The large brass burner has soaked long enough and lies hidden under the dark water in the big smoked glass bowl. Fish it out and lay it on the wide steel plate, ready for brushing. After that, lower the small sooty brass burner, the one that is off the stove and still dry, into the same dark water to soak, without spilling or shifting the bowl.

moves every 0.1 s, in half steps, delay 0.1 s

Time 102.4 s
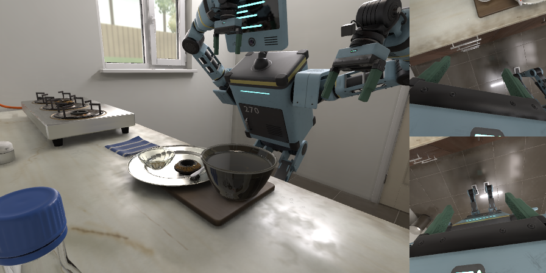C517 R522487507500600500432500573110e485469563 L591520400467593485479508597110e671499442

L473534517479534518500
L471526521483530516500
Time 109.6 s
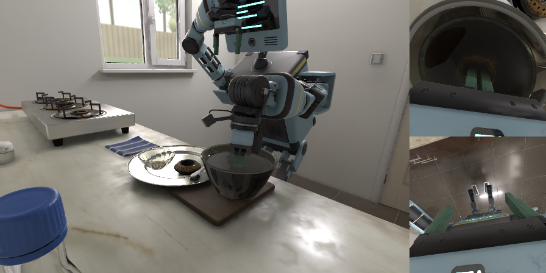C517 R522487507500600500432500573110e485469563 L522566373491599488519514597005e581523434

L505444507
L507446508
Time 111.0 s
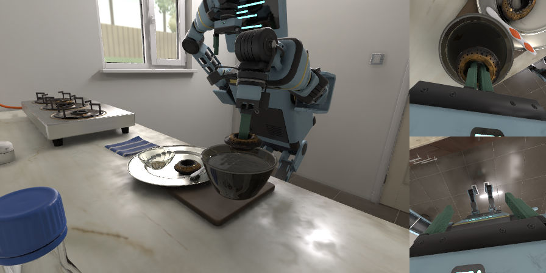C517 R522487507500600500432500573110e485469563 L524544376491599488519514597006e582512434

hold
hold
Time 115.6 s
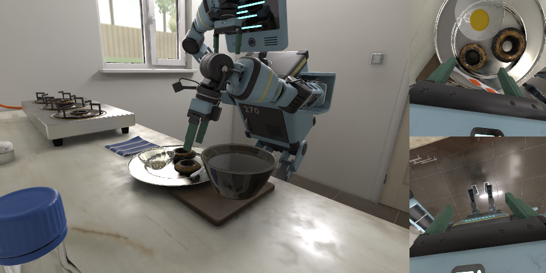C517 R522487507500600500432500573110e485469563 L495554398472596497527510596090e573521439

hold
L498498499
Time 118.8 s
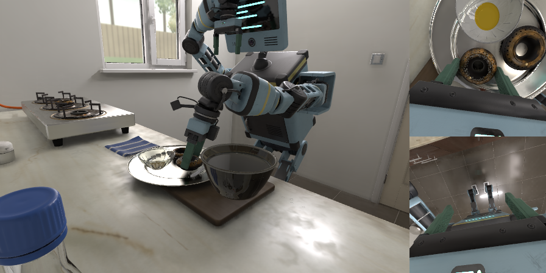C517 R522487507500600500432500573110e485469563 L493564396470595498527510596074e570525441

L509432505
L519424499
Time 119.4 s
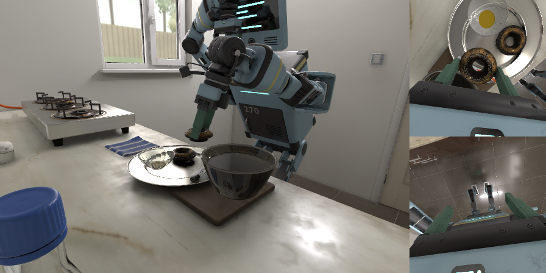C517 R522487507500600500432500573110e485469563 L501543393472596497527511596074e574514439

L579496442498498492500
L574500447499500493500
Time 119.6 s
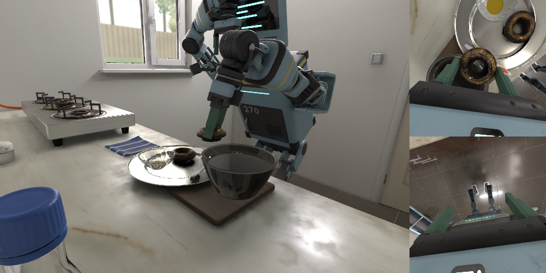C517 R522487507500600500432500573110e485469563 L509542387475597496527511596074e579513436

L566502453499500493500
L548500465
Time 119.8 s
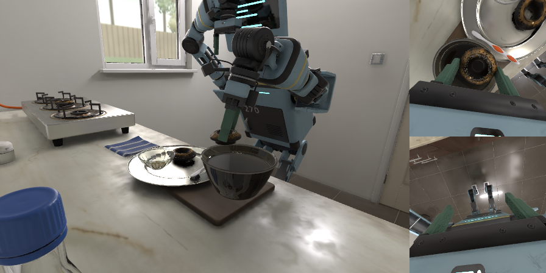C517 R522487507500600500432500573110e485469563 L517542381477597496527510596074e582512434

L534498475497500496500
L516498488
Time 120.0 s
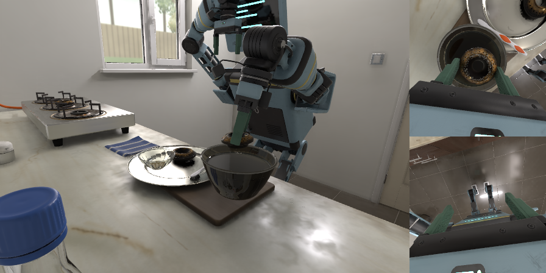C517 R522487507500600500432500573110e485469563 L523542377479598496527510596074e584512433

hold
hold
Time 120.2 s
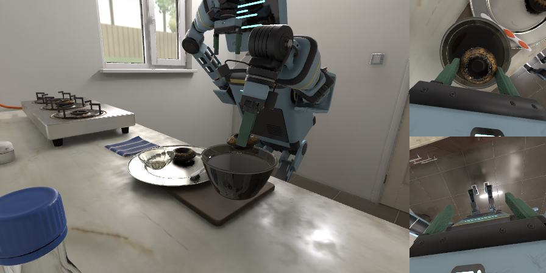C517 R522487507500600500432500573110e485469563 L525542375480598495527511596074e585511433

hold
L496514498
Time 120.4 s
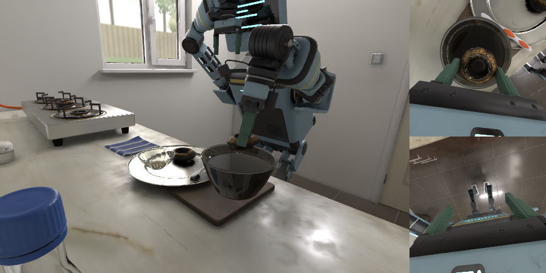C517 R522487507500600500432500573110e485469563 L525542375480598495527511596074e585511433

L492528498
L490542497
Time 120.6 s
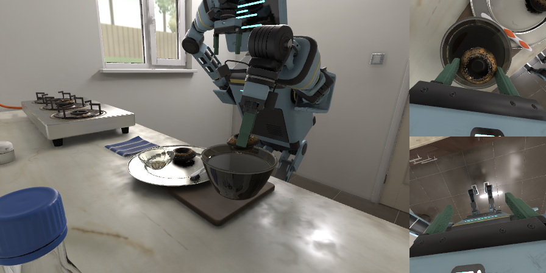C517 R522487507500600500432500573110e485469563 L525543375480598495527511596074e585512433

L491546495
L494544494
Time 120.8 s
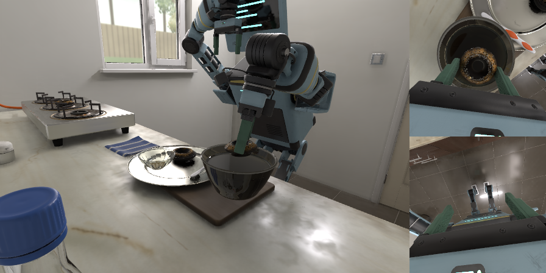C517 R522487507500600500432500573110e485469563 L524547375480598495527511596074e584514433

L496540495
L496540495
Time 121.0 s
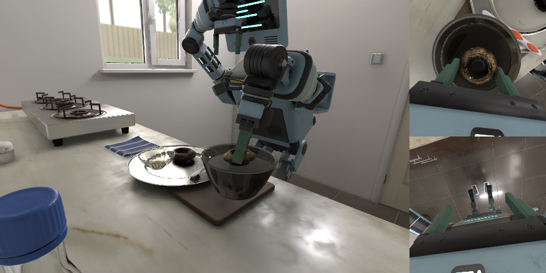C517 R522487507500600500432500573110e485469563 L523552374480598495527511596074e584517432

L497540496
L497538496
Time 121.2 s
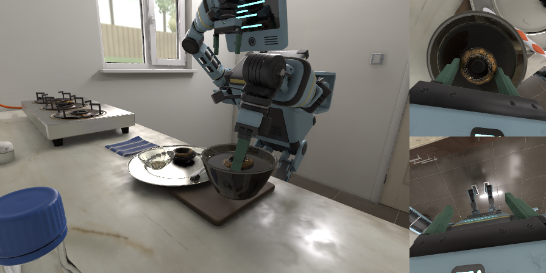C517 R522487507500600500432500573110e485469563 L523557373480598495527511596074e584519432

L497534496
L498528499
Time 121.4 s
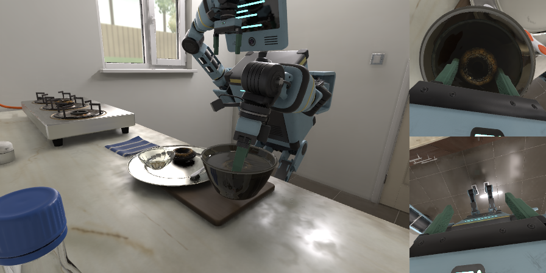C517 R522487507500600500432500573110e485469563 L522561373480598495527511596074e584522432

L500524500
L501520498
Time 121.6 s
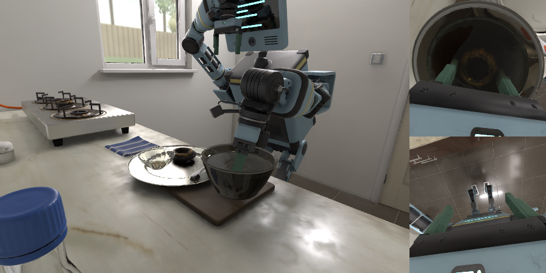C517 R522487507500600500432500573110e485469563 L522564373480598495527511596074e584523432

L500518500
L500512500
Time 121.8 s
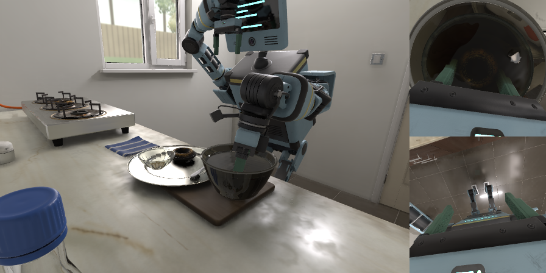C517 R522487507500600500432500573110e485469563 L522566373480598495527511596074e585525432

hold
hold
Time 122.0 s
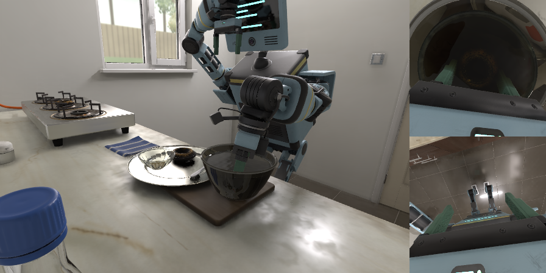C517 R522487507500600500432500573110e485469563 L522567373479598495527511596074e585526432

hold
L500504500500500500514
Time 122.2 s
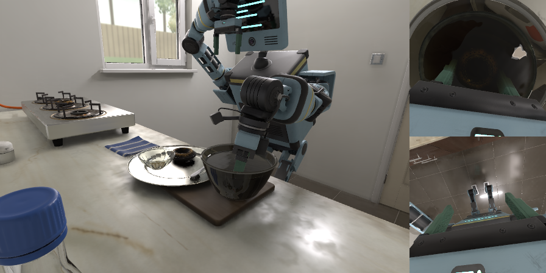C517 R522487507500600500432500573110e485469563 L522567373479598495527511596074e585526432

L500504500500500500505
L502504501501500498500
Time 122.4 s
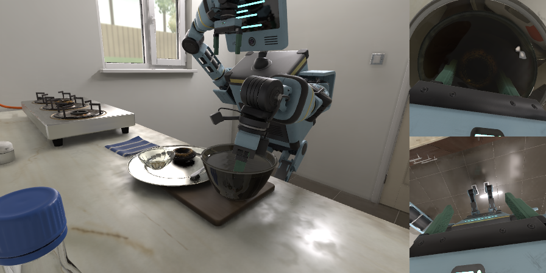C517 R522487507500600500432500573110e485469563 L522567373479598495527511596079e585526431

hold
hold
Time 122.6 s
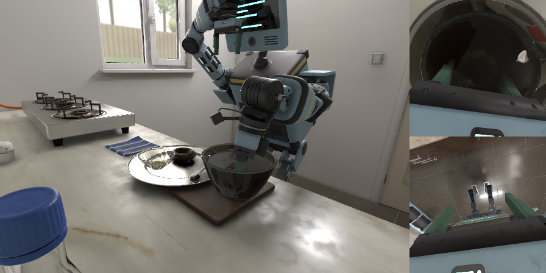C517 R522487507500600500432500573110e485469563 L522568373479598495527511596079e585526431

hold
L500492500
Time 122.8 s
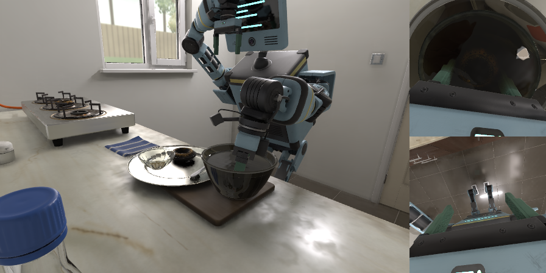C517 R522487507500600500432500573110e485469563 L522568373480598495527511596079e585526431

L500482500
L500472500
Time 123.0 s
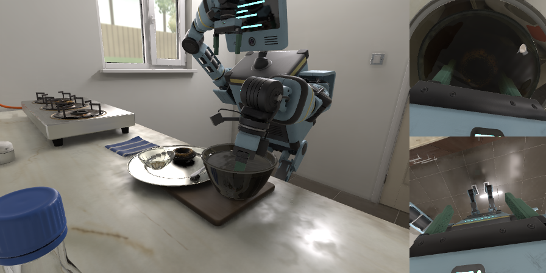C517 R522487507500600500432500573110e485469563 L522567373480598495527511596079e585526432

L501466503
L503456504
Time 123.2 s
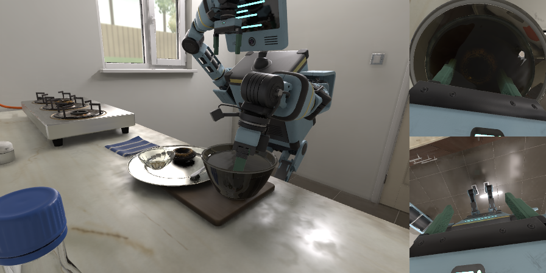C517 R522487507500600500432500573110e485469563 L522564373480598495527511596079e584524432

L504446505
L505438507
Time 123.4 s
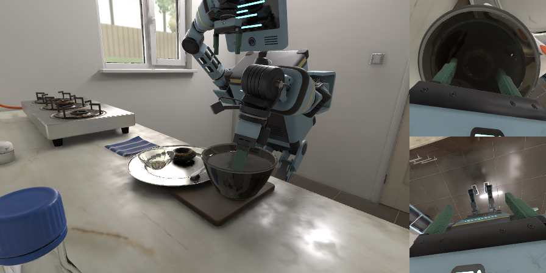C517 R522487507500600500432500573110e485469563 L522560373480598495527511596079e584522432

L509432509
L515422515e516464495
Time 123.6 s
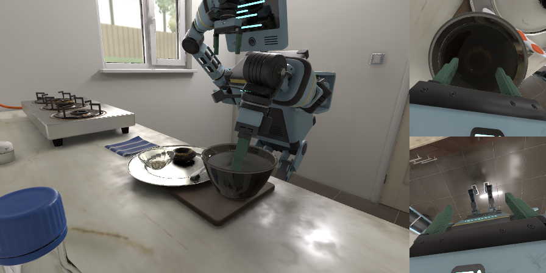C517 R522487507500600500432500573110e485469563 L523553374480598495527511596079e584518432

Re502500501 L522414523e530464491
L530412534500500500531
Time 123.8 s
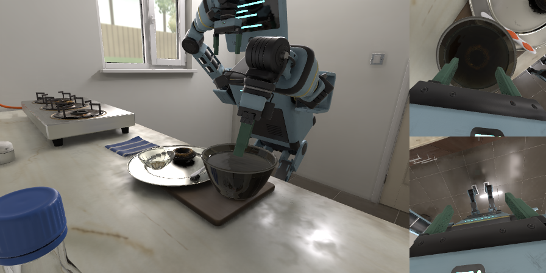C517 R522487507500600500432500573110e485469563 L524545375480598495527511596079e586514432

L539420550
L545430560e568494475
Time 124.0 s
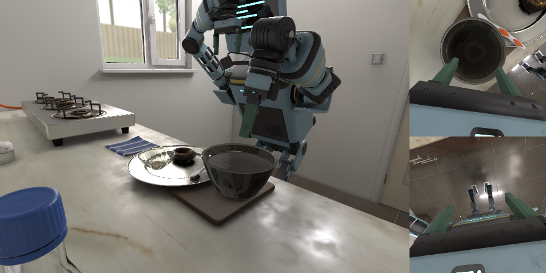C517 R522487507500600500432500573110e485469563 L527535379480598495527511596084e590511430

L544446562e571488481
L539460555e561482487
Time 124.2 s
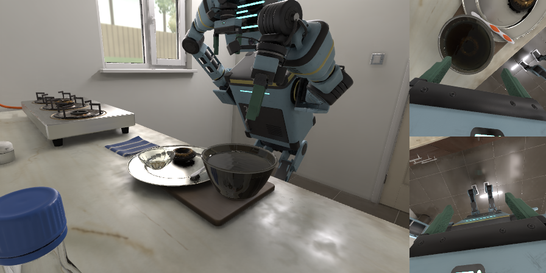C517 R522487507500600500432500573110e485469563 L532527385479598494527511596110e598511427

L529472543e547480493
L518484526e529486497
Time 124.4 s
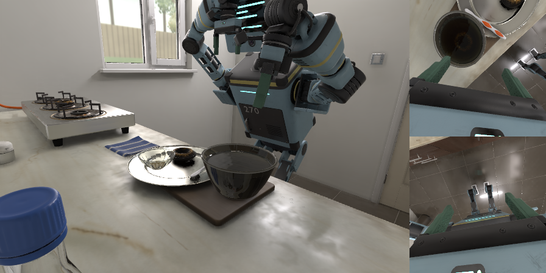C517 R522487507500600500432500573110e485469563 L536523391480598494527512595110e605509426

L506496510e512494499
hold
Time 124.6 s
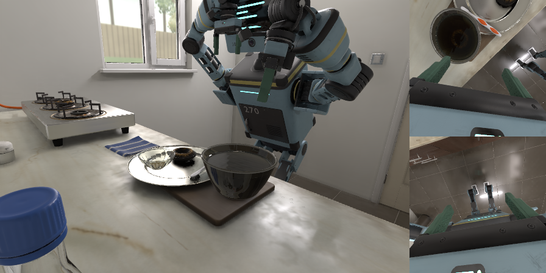C517 R522487507500600500432500573110e485469563 L539520394480598494527511596110e609508425

hold
hold
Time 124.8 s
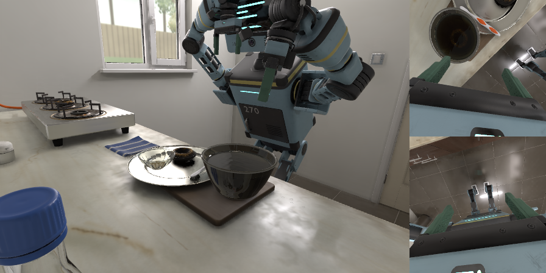C517 R522487507500600500432500573110e485469563 L539520395480598495527511596110e609507425

hold
L500500500
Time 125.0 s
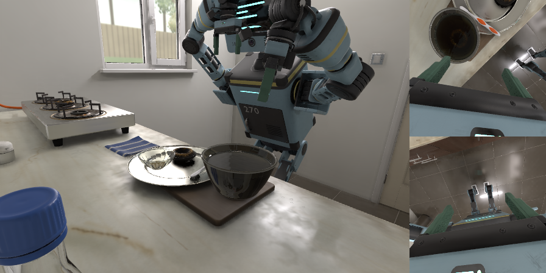C517 R522487507500600500432500573110e485469563 L539520395480598495528511596110e609507425

hold
hold
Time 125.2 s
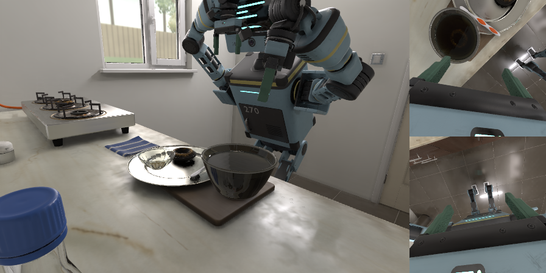C517 R522487507500600500432500573110e485469563 L539520395480598495528511596110e609507425

hold
hold
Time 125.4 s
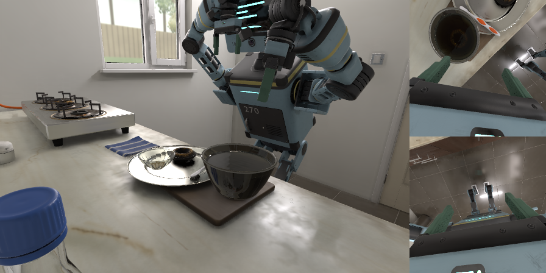C517 R522487507500600500432500573110e485469563 L539520395480598495528511596110e609507425

hold
hold
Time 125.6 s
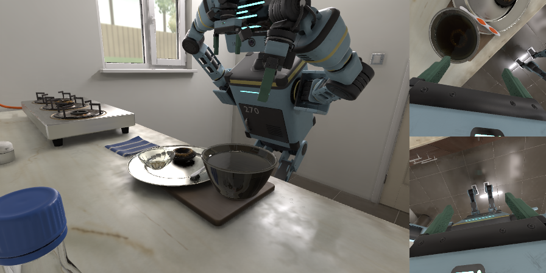C517 R522487507500600500432500573110e485469563 L539520395480598495528511596110e609507425

hold
hold
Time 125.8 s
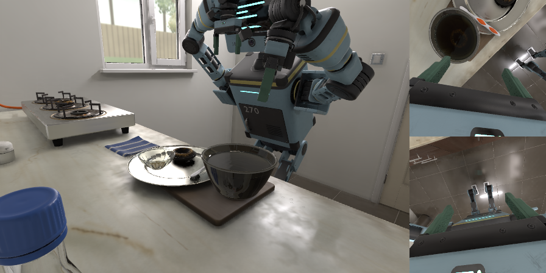C517 R522487507500600500432500573110e485469563 L539520395480598495528511596110e609507425

hold
hold
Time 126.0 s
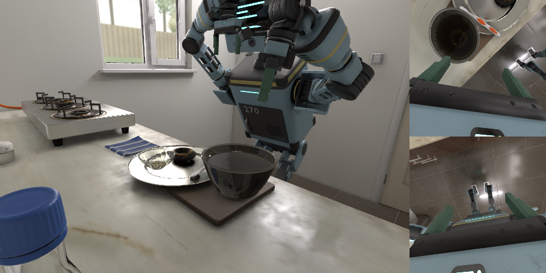C517 R522487507500600500432500573110e485469563 L539520395480598495528511596110e609507425

hold
hold
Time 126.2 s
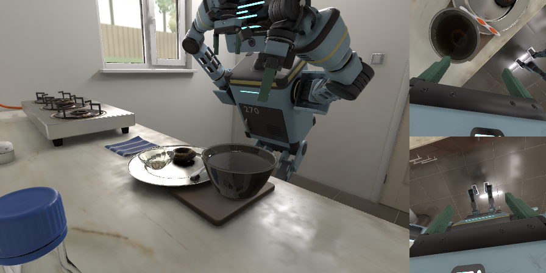C517 R522487507500600500432500573110e485469563 L539520395480598495528511596110e609507425

hold
hold
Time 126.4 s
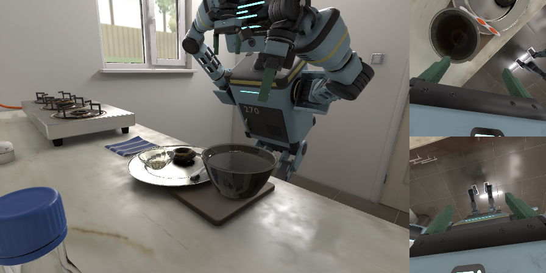C517 R522487507500600500432500573110e485469563 L539520395480598495528511596110e609507425

hold
hold
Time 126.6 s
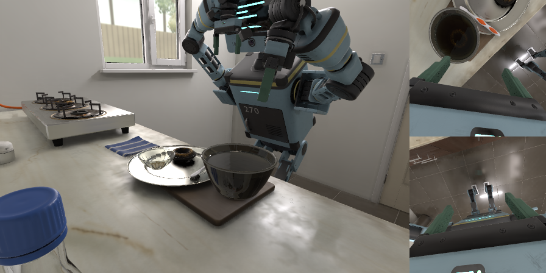C517 R522487507500600500432500573110e485469563 L539520395480598495528511596110e609507425

hold
hold
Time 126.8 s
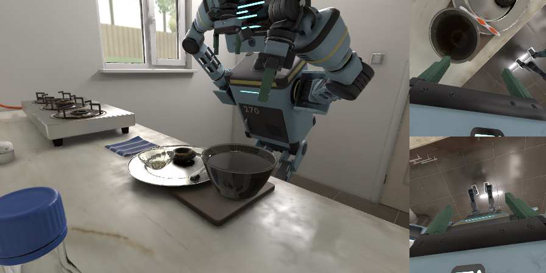C517 R522487507500600500432500573110e485469563 L539520395480598495528511596110e609507425

done
